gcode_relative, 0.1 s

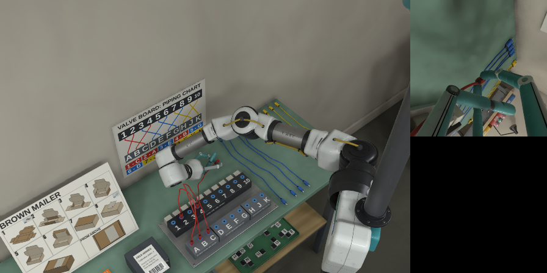R 536 -421 38, -33 -78 -54, -21 -49 84, 38, tips 0 53 154, 11 3 200, -10 4 200. Base. Camera 153 752 1565, 23 -63 -74, -95 -32 -2

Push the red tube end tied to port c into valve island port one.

G91 G1 X0.7 Y-0.1 Z4.2 A0.5 B-0.1 C-0.3 S22.8
